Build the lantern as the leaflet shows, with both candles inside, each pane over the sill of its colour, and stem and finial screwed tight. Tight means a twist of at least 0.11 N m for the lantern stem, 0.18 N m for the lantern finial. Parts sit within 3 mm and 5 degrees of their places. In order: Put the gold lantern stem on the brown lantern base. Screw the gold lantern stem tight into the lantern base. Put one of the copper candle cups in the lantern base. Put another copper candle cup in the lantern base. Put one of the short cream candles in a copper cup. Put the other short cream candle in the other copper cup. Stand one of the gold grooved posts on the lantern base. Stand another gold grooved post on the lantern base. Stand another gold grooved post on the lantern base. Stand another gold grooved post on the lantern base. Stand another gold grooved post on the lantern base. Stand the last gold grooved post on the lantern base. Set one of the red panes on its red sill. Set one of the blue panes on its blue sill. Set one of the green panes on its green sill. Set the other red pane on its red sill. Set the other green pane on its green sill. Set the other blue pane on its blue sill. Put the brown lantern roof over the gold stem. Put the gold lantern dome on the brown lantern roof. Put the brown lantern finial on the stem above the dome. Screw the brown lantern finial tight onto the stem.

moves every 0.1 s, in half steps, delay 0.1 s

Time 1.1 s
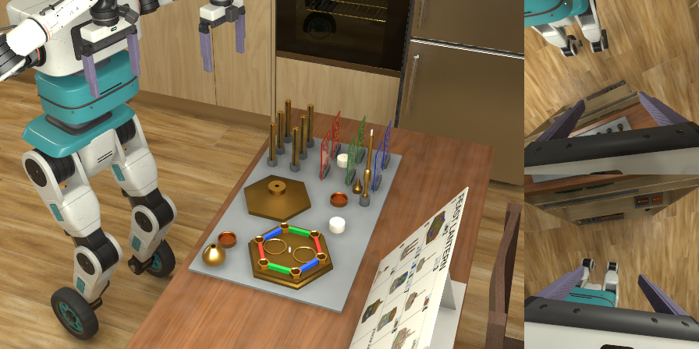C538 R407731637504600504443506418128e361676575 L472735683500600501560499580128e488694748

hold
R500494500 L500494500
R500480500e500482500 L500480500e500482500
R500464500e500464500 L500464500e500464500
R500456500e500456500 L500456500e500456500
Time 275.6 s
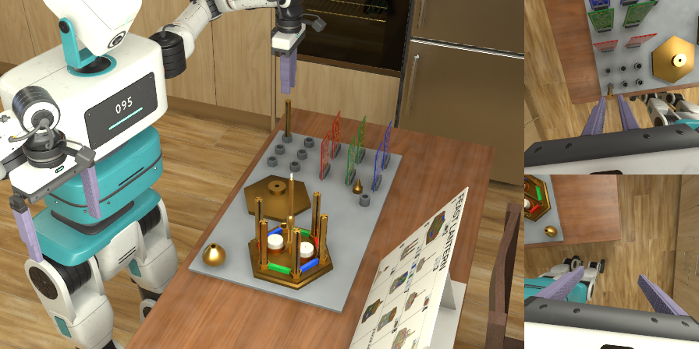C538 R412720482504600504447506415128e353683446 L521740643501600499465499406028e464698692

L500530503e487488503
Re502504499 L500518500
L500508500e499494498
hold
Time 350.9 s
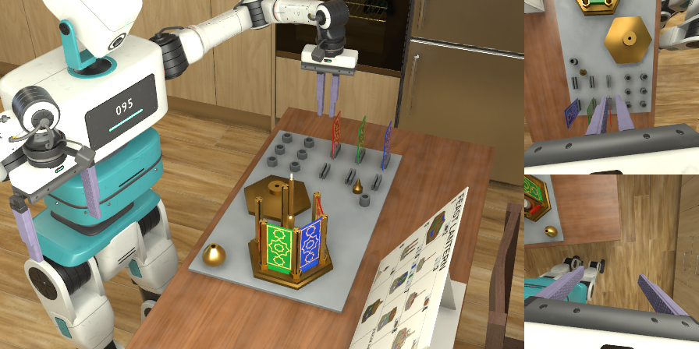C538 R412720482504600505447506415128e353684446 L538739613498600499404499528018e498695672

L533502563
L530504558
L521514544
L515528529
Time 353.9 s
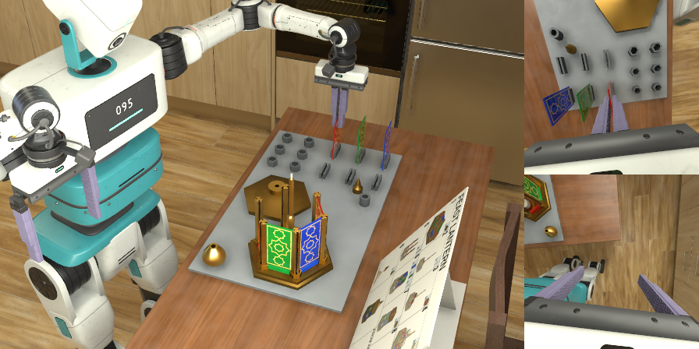C538 R412720482504600505447506415128e352683446 L548759629499600500406499534006e492699678

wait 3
L500500500500500500497
hold
hold
L500492500500500500504
L499480498
L499462498
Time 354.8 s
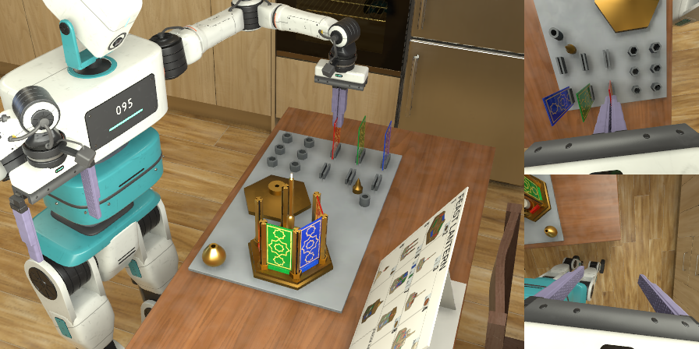C538 R412720482504600504447506415128e352683446 L548759629498600500406499534002e492698678

L499446498
L497430500
L496418495
L490418480
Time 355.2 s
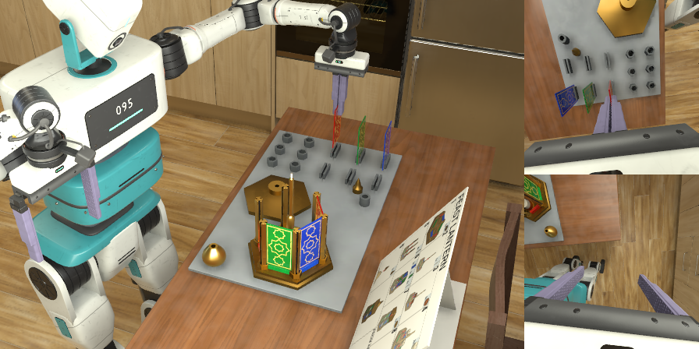C538 R412720482504600504447506415128e352683446 L547747629499600499406499534002e493697677

L483424462
L478438446
L471452434
L465462426e524474472
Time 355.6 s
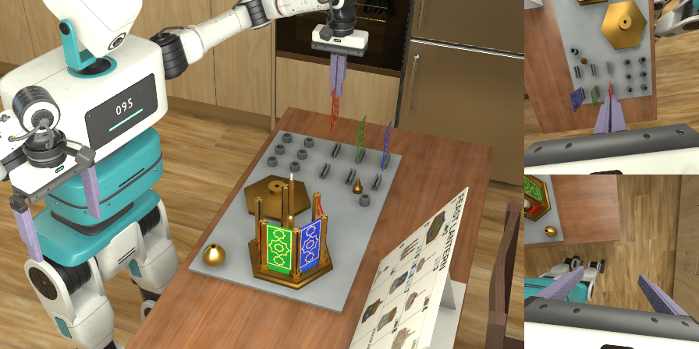C538 R412720482504600504447506415128e352683446 L545732623499600499406499534002e498694672

L460468422
L458470419498494501500
L456472417498486501500e525470460
L458472416500484500500
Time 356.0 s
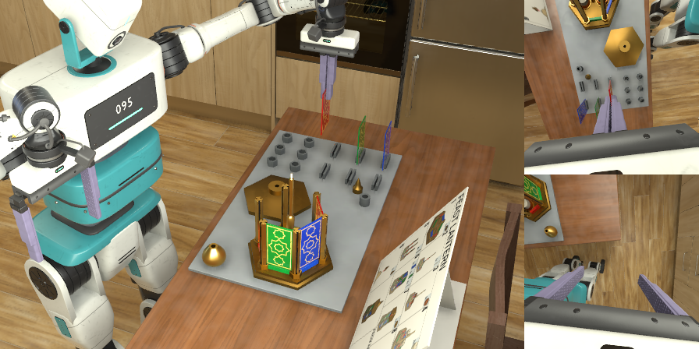C538 R412720482504600504447506415128e352682446 L535723604499600500405499532002e504689665

L458474416500484500500
L458482416498482501500e519462453
L458490419498482501500
L453494420498482501500
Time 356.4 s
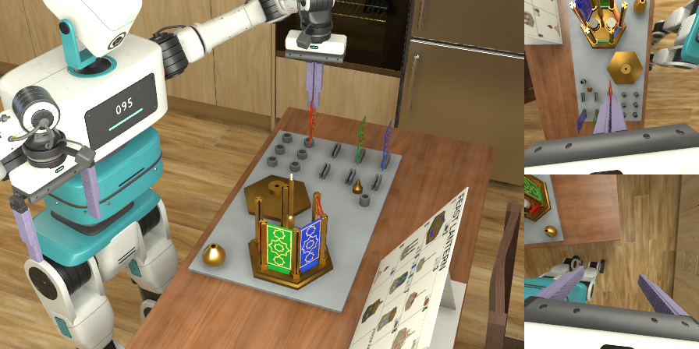C538 R412720482504600504447506415128e352683446 L526718585499600500402499520002e509681654

L450498420498482501500e514470446
L450500420498482501500
L449498421497482500500
L449500421500482500500
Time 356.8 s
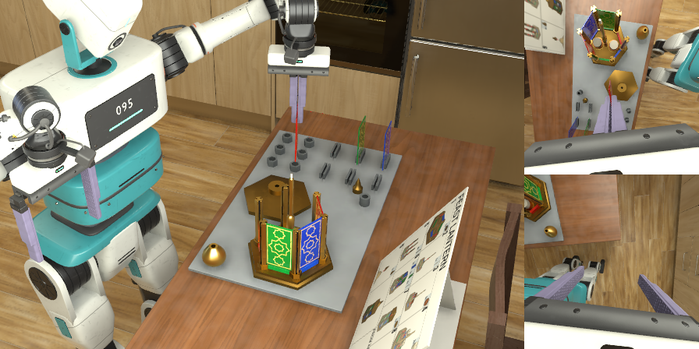C538 R412720482504600504447506415128e352683446 L516717567499600500400499506002e513674641

L449500421500482500500
L452502418498482501500e501472429
L456502417497482500500
L466500417497486500500
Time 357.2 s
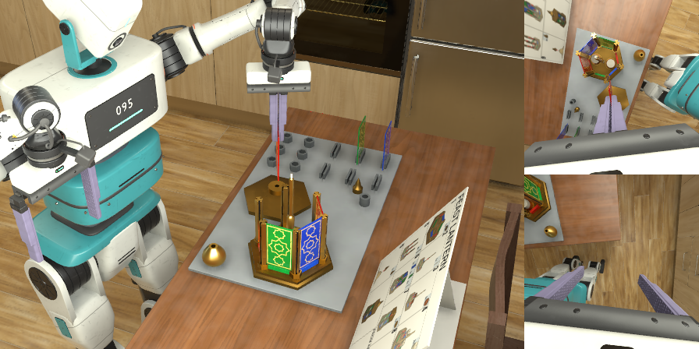C538 R412720482504600504447506415128e352683446 L506717549499600500400499492002e514668625

L472498418498492501500
L478498426
L484502439499498498500
L490508457
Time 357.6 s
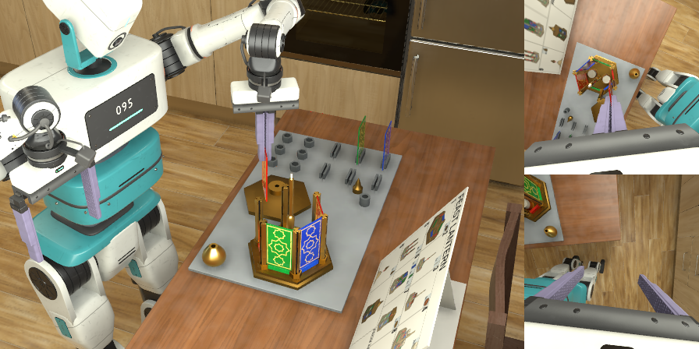C538 R412720482504600504447506415128e352683446 L499717531498600500401498485002e512665608

L494514472
L499516486
L501514494
L500510500
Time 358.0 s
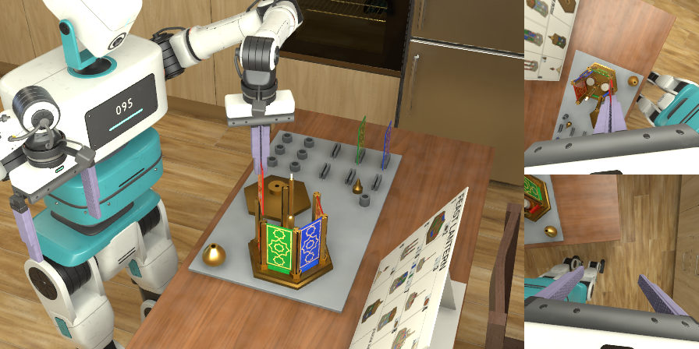C538 R412720482504600504447506415128e352683446 L498719525499600499401499484002e511665602

hold
hold
hold
L499500498
L498500497
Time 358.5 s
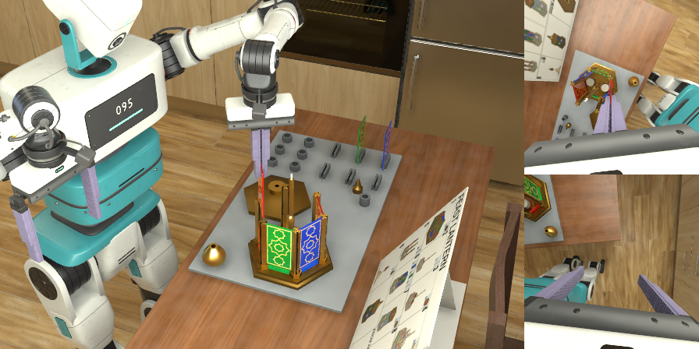C538 R412720482504600505447506415128e352683446 L498721524499600499401499484002e511666602

L498502497
hold
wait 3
L500502500
L500504500
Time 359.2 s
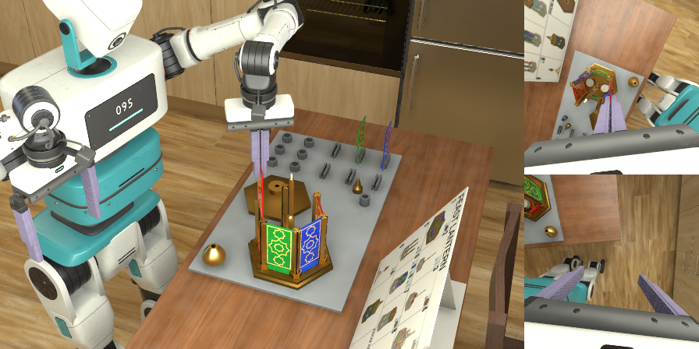C538 R412720482504600504447506415128e352683446 L497721524499600499401499484002e511666601

L500506500
L500506500
L500500500
hold
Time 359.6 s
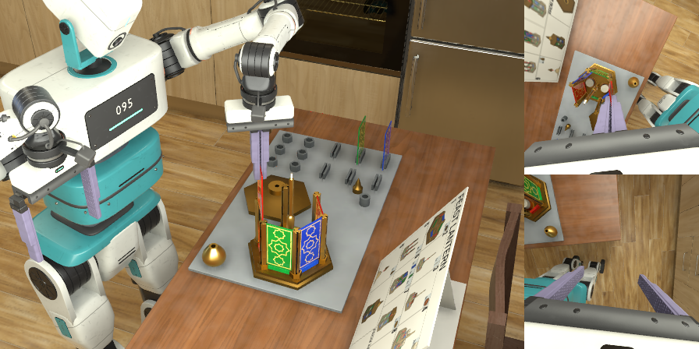C538 R412720482504600504447506415128e352683446 L497722524499600499401499484002e512666601

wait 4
L500502500
hold
L502504499
hold
hold
hold
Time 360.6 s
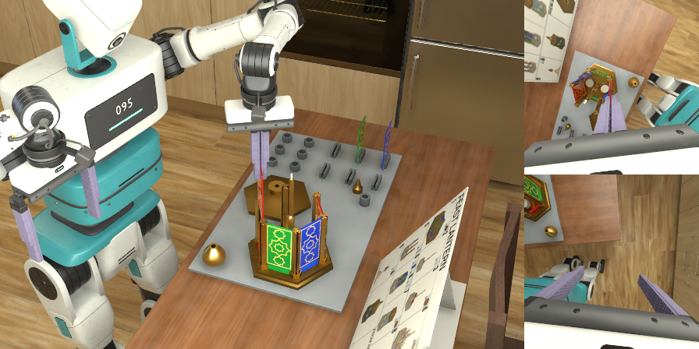C538 R412720482504600504447506415128e352683446 L497722524499600499401499484002e512666601

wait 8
L500500503
hold
L501498502
hold
hold
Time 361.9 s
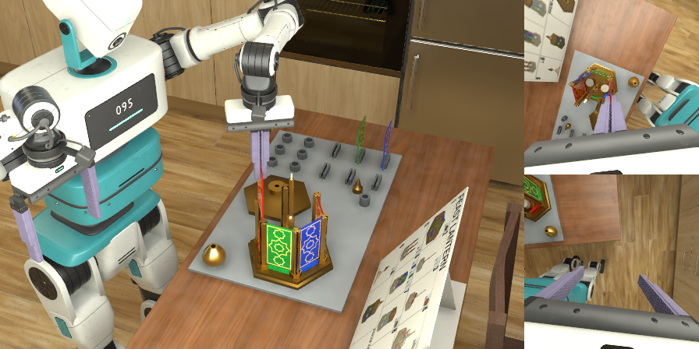C538 R412720482504600505447506415128e352683446 L498722524499600499401499484002e512666601

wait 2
L499502498
hold
L500504500
L500504500
L500506500
L500500500
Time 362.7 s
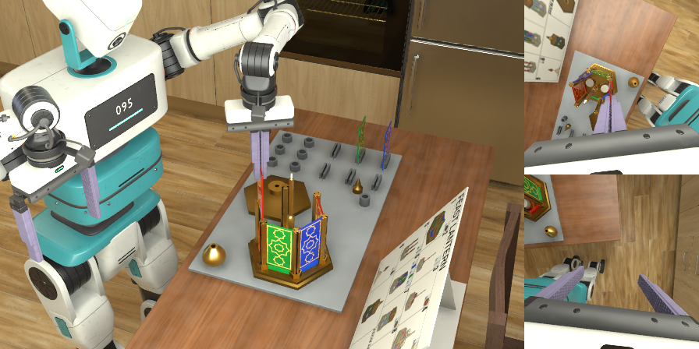C538 R412720482504600504447506415128e352683446 L497722524499600499401499484002e512666601

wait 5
L501502502
L501504502
hold
L500506500
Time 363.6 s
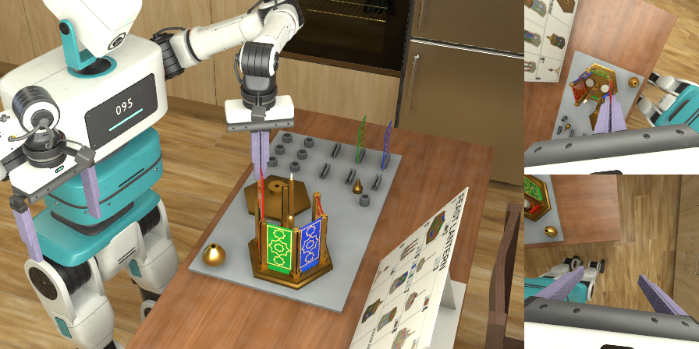C538 R412720482504600504447506415128e352683446 L497722524499600499401499484002e512666602

hold
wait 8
L501502502
L501500502500500500500
L500500503497500500500
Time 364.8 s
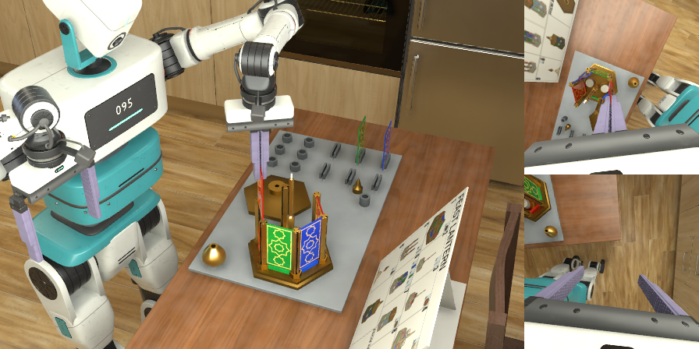C538 R412720482504600504447506415128e352683446 L497722524499600499401499484002e512666602

L499500506494500499500
L501500507493500501500
L499500506493500501500
L498502504
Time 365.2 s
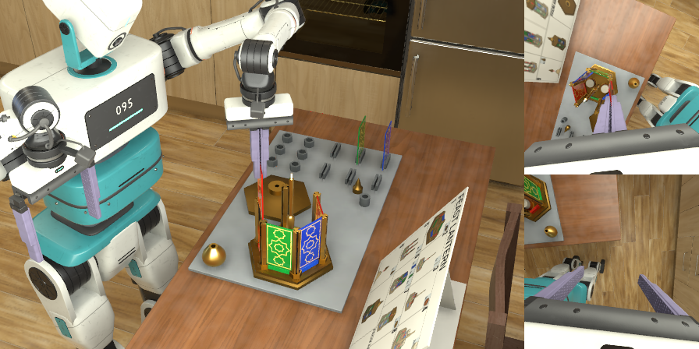C538 R412720482504600505447506415128e352683446 L497722525500600496401499484002e513667605

L500500503
L500500503
hold
hold
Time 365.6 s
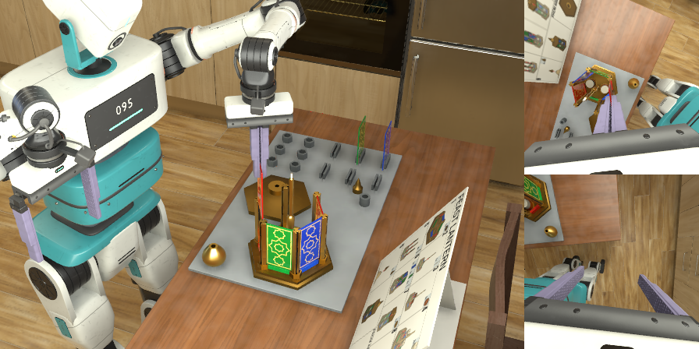C538 R412720482504600505447506415128e352683446 L497722526499600493401498484002e513667607

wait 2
L502500499
hold
L500504500
hold
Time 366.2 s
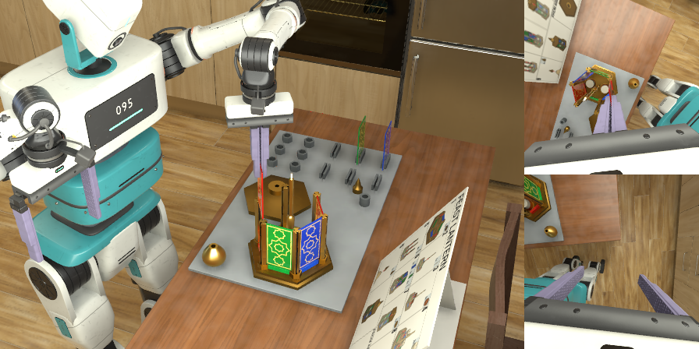C538 R412720482504600504447506415128e352683446 L497722526499600493401498484002e513667607

L500504500
L500504500
L502504499
L500504497503500500500
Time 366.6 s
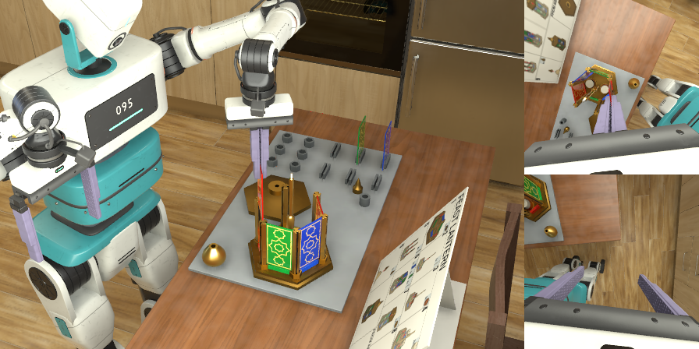C538 R412720482504600504447506415128e352683446 L497723526499600493401498484002e513668607

L499504496504500499500
L499506496504500499500
L500506497503500500500
L500504497504500502500
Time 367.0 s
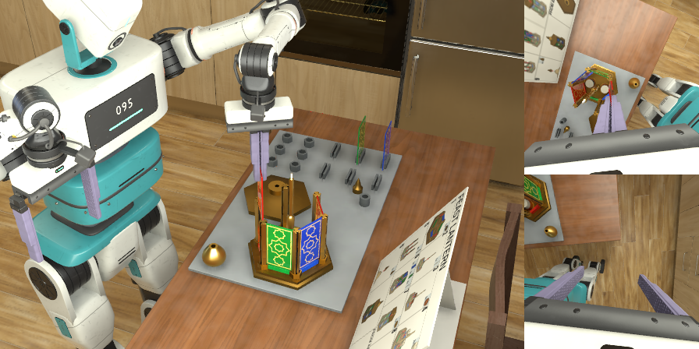C538 R412720482504600504447506415128e352683446 L497724525500600496401499484002e513668604

L500504497506500501500
L500504497
hold
hold
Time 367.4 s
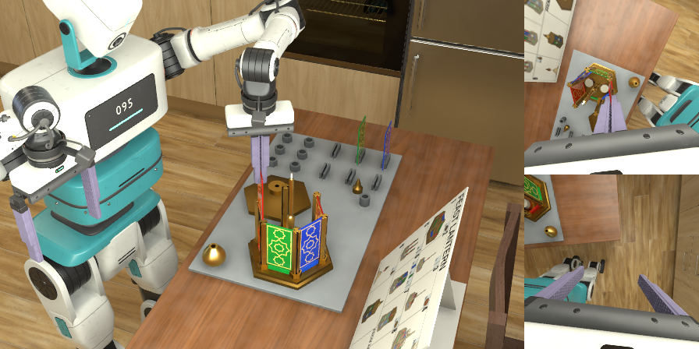C538 R412720482504600504447506415128e352683446 L497725524499600499401499484002e512668602

L500502500
L500506500
L500508500
L502510499
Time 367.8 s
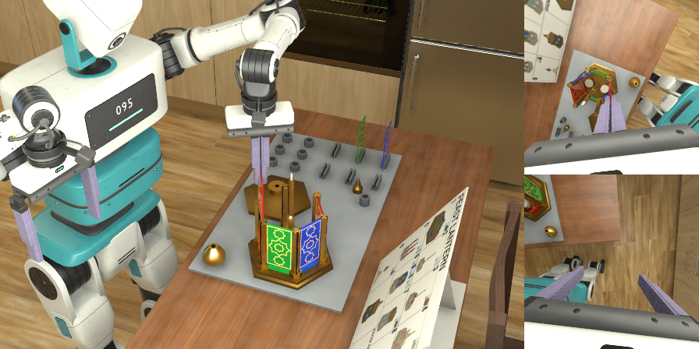C538 R412720482504600504447506415128e352683446 L498725524499600499401499484002e513668602

L502512499
L500512500
L500510500
L500510500
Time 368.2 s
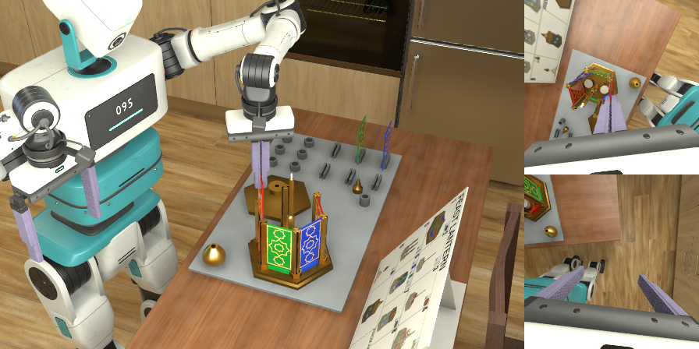C538 R412720482504600504447506415128e352683446 L498728524499600499401499484002e513669602

L500512500
L500512500
L500510500
L500510500
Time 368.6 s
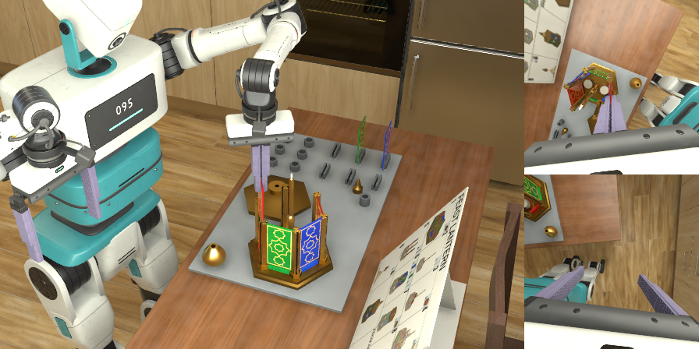C538 R412720482504600505447506415128e352683446 L498731524499600499401499484002e514670602

L500510500
L500510500
L500512500
L500512500
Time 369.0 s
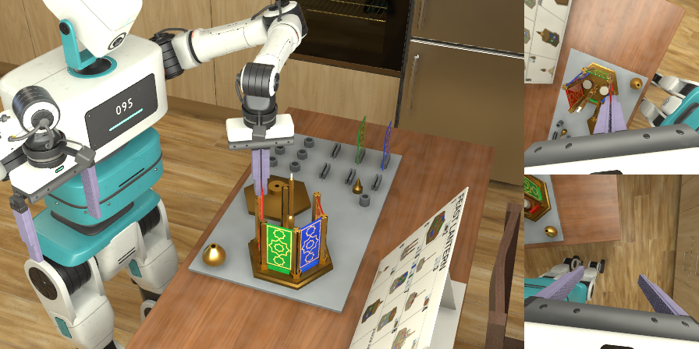C538 R412720482504600504447506415128e352683446 L498733524499600499401499484002e514671602

L500510500
L500510500
L500512500
L500512500
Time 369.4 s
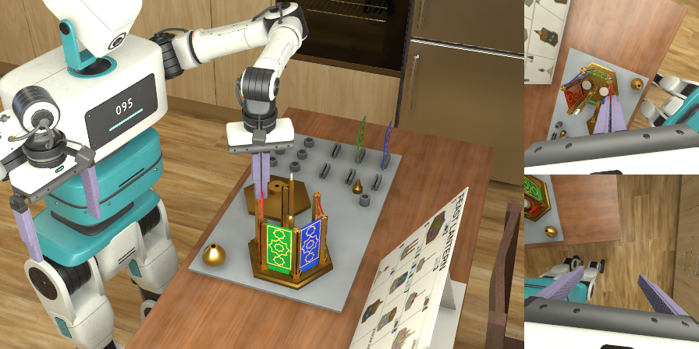C538 R412720482504600504447506415128e352683446 L498735524499600499401499484002e514672602

L500512500
L500512500
L500512500
L500512500
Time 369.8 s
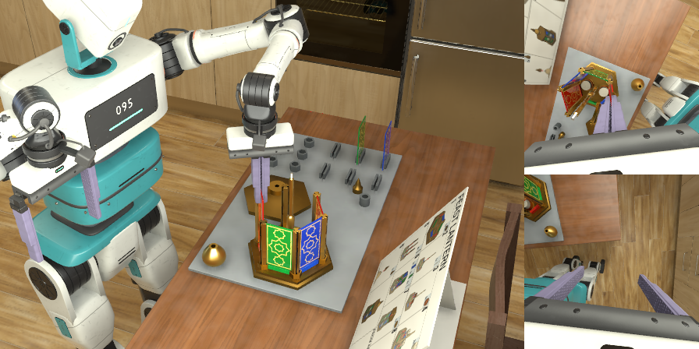C538 R412720482504600504447506415128e352683446 L498738524499600499401499484002e515674602

L500510500
L500510500
L500512500
L501512502
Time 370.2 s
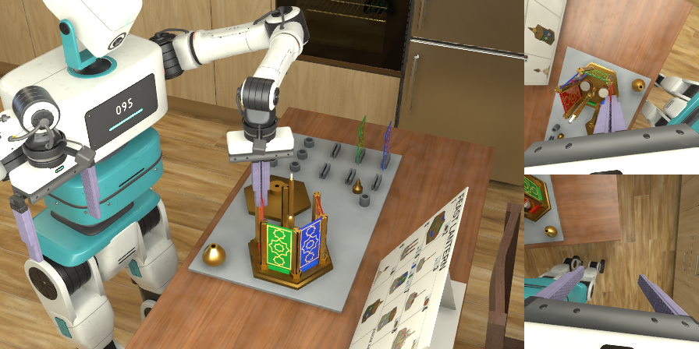C538 R412720482504600504447506415128e352683446 L498740524499600499401499484002e515675602

L501510502
L500510500
L500512500
L500512500
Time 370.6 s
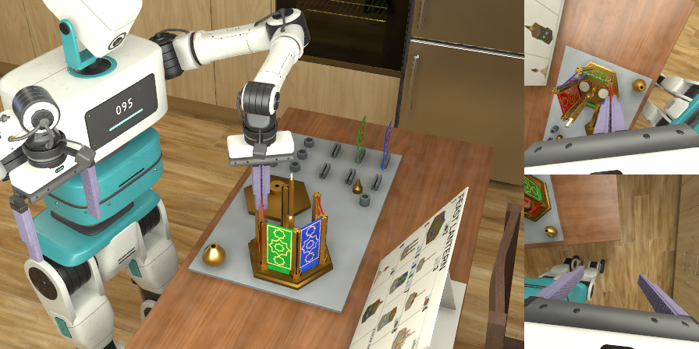C538 R412720482504600504447506415128e352683446 L498743524499600499401499484002e516676602

L500510500
L500510500
L500510500
L500510500
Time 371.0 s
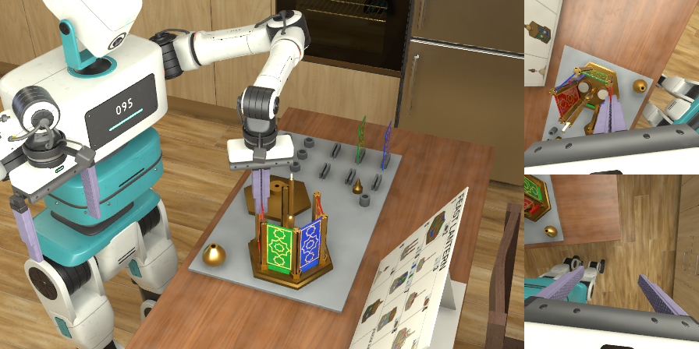C538 R412720482504600504447506415128e352683446 L498746524499600499401499484002e516677602

L500510500
L500512500
L500512500
L500510500
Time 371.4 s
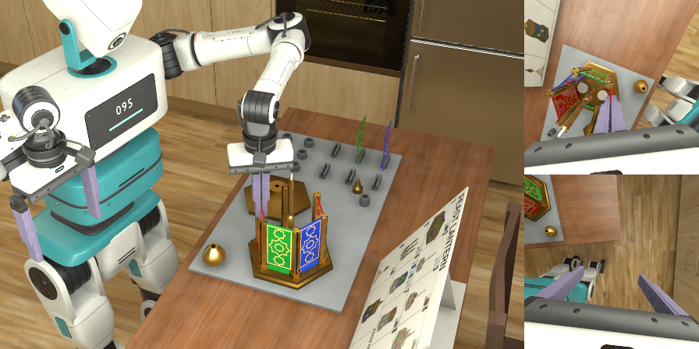C538 R412720482504600504447506415128e352683446 L498748524499600499401499484002e516678602

L498510501
L498512501
L498512501
L500512500
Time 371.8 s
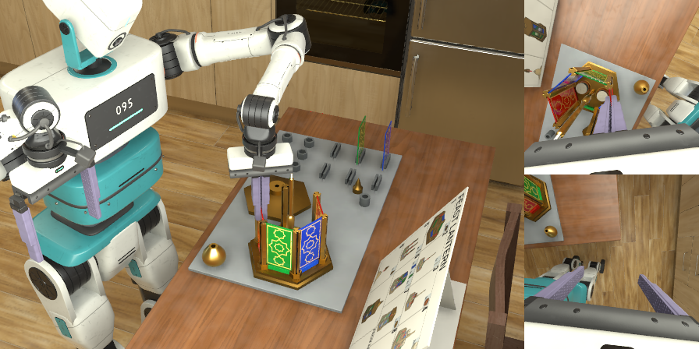C538 R412720482504600504447506415128e352683446 L497751524499600499401499484002e517679602

L500512500
L500500500
hold
hold
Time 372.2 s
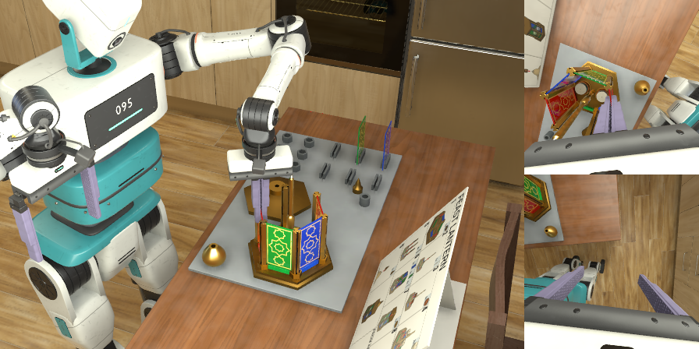C538 R412720482504600504447506415128e352683446 L497752524499600499401499484002e517680602

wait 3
L500500500500500500515
L500500500500500500514
hold
hold
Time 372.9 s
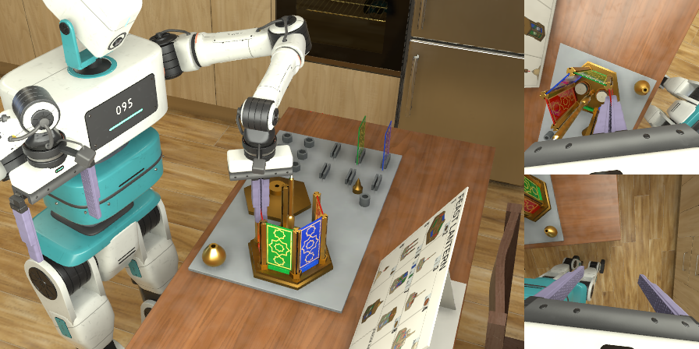C538 R412720482504600505447506415128e352683446 L497752524499600499401499484002e517680602

hold
hold
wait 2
L500492500
L500480500
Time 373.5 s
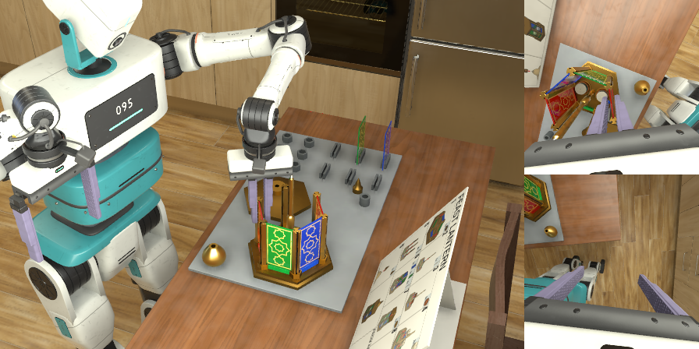C538 R412720482504600504447506415128e352683446 L497752524499600499401499484016e517680602

L501464502
L501452502
L504450505
L506458511
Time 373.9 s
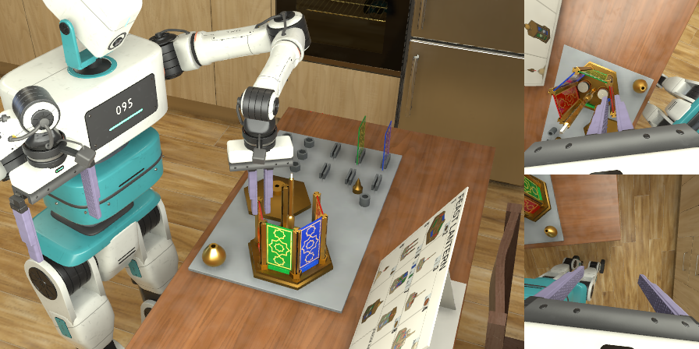C538 R412720482504600504447506415128e352683446 L498744524499600499401499484016e516677602

L514472525
L521486540
L530496558
L539500571501502502500
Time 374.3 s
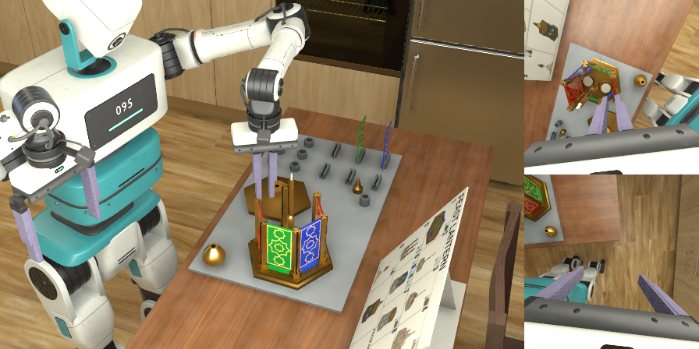C538 R412720482504600505447506415128e352683446 L501738530499600499401499484016e516675608

L544502577501508502500
L544504580502514499500
L546504579502514499500e494512578
L549502576501514502505
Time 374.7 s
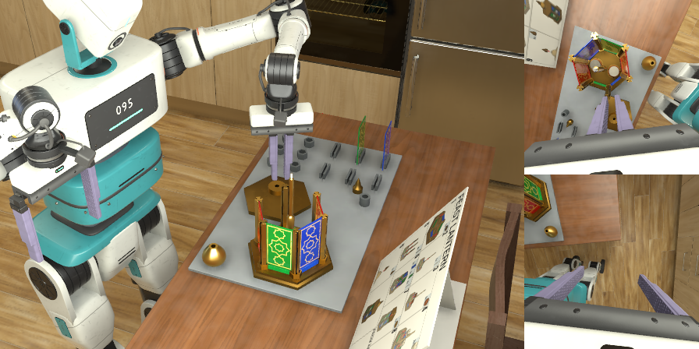C538 R412720482504600505447506415128e352683446 L510738546499600499401499490016e518678625

L552500576501516502500
L555500574502514499500
L555500571502514499497
L555500574502514499500
